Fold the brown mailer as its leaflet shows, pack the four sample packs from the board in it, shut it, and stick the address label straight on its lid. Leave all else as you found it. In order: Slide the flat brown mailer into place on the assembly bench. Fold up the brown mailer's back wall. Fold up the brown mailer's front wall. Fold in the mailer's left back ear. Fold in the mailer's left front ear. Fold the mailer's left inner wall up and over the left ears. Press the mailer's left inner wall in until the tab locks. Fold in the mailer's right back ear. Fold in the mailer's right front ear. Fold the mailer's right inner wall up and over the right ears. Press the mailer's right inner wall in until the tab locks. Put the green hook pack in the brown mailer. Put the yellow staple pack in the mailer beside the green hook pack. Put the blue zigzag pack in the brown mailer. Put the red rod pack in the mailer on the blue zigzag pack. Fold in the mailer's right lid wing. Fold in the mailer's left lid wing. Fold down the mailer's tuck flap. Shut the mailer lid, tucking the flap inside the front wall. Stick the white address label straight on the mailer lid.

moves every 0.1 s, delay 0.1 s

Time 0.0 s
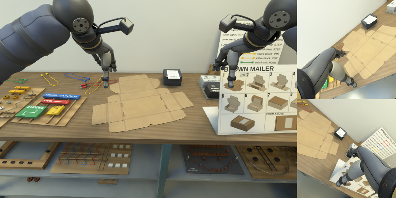C538 R566558351500600500500500600096t515488623i521606624m504606625r487607622l472604602e620552284 L468559354500600500500500400096t515512623i521394624m504394625r487393622l472396602e400544298

hold
R500497500 L500497500
R500491500e500491500 L500491500e500491500
R500483500e500483500 L500483500e500483500
R500477499e500478500 L500477499e500478500
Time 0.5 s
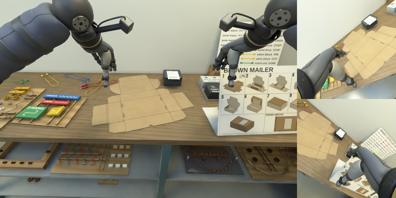C538 R566557351500600500500500600096t515488623i521606624m504606625r487607622l472604602e620551284 L468559354500600500500500400096t515512623i521394624m504394625r487393622l472396602e401543298

R500473499e499477501 L500474499e501477500
R500477500e499479501 L500477500e501479500
R500482500e500482500 L500481500e500482500
R500483500e500482500 L500483500e499482500
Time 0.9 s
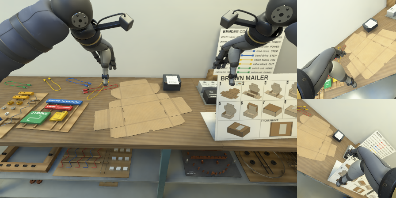C538 R566556351500600500500500600096t515488623i521606624m504606625r487607622l472604602e619552285 L468557354500600500500500400096t515512623i521394624m504394625r487393622l472396602e401544298

R500482500e501481499 L500483500e499481500
R500486499e502482498 L499486500e498483500
R500493499e501490499 L499492499e498489499
Le499496499
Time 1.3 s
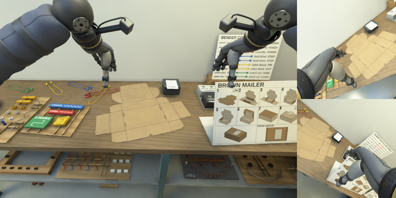C538 R566558351500600500500500600096t515488623i521606624m504606625r487607622l472604602e620552284 L468560354500600500501500400096t515512623i521394624m504394625r487393622l472396602e400544298

hold
R500499501
hold
hold
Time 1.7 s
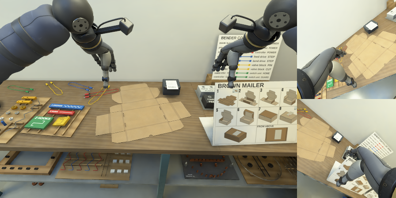C538 R566558351500600500500500600096t515488623i521606624m504606625r487607622l472604602e620552284 L468559354500600500500500400096t515512623i521394624m504394625r487393622l472396602e400543298

B494500506
B483500517
B469499531
R497496494 B457498544
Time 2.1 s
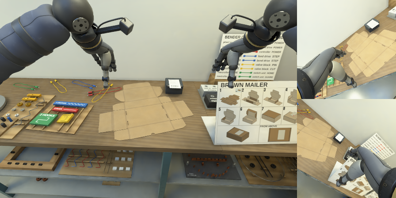C539 R565559351500600499500501600096t515488623i521606624m504606625r487607622l472604602e619552282 L468560354500600499500499400096t515512623i521394624m504394625r487393622l472396602e400543296

L496497492 B448498552
R497496494 B443497556
B441497560
B443497557
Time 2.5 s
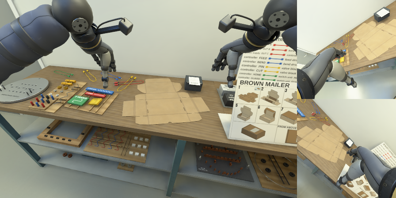C538 R565557351500600500500500600096t515488623i521606624m504606625r487607622l472604602e620552285 L467559354500600500500500400096t515512623i521394624m504394625r487393622l472396602e401543299

B448497551
B456498543
B468499531
R502501502 L502501503 B481499517
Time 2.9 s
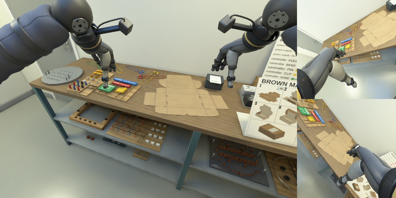C538 R565557351500600500500500600096t515488623i521606624m504606625r487607622l472604602e620552286 L468559354500600500500500400096t515512623i521394624m504394625r487393622l472396602e401544300

B496500508
R503503505 L503502506 B511500511
R502503505 B525500524
R498502505 B537501539
